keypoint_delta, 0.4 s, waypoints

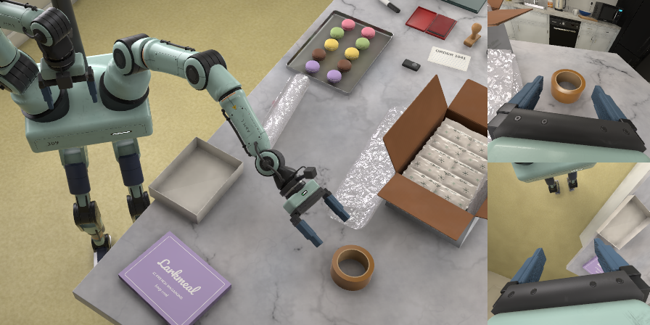R -412 1157 1090, 0 100 0, 98 0 20, 94. L 218 1378 860, 67 32 -67, -71 -1 -71, 94. Camera 2392, 0 79 61, 100 0 0

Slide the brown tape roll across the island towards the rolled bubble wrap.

R500500500 L507503498494499497499494492
